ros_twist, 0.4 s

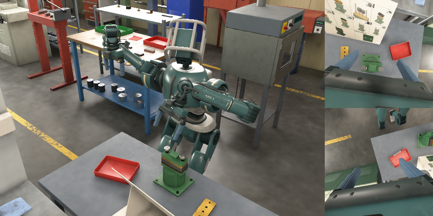R 347 -230 1257, 0 0 -100, 0 100 0, 110. L 481 238 1154, 41 -13 -90, -9 -99 10, 110. Base. Camera 1287 913 1867, -66 -57 -50, -65 76 0

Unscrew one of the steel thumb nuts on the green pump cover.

right_twist: {linear: {x: 0.000, y: 0.000, z: 0.000}, angular: {x: 0.00, y: 0.00, z: 0.00}}
right_gripper: {position: 0.110}
left_twist: {linear: {x: -0.124, y: 0.069, z: -0.116}, angular: {x: 0.28, y: 0.68, z: -0.23}}
left_gripper: {position: 0.110}
cmd_vel: {linear: {x: 0.000, y: 0.000}, angular: {z: 0.000}}
